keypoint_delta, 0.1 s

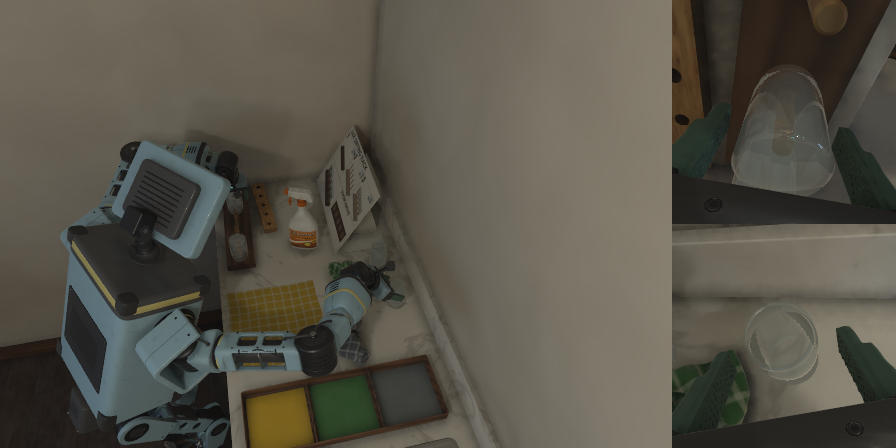R 194 1302 995, 62 71 33, 47 0 -88, 80. L -380 1308 1421, -4 98 20, -97 0 -22, 80. Base. Camera 1396, 1 71 70, 100 -1 0

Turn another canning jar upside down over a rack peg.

R511517506503500496499500504 L500500500 B500500500
